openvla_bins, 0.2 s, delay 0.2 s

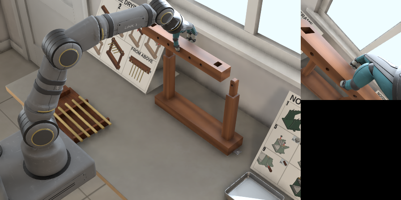R 110 -184 1577, 6 71 70, 74 -50 45, 38, tips 13 12 105, 18 63 105, 4 63 106. Base. Camera 1280, -2 -74 -67

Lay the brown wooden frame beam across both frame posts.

139 130 130 128 128 128 75 128 128 128 128 128 128 128 128 128 128 128 128
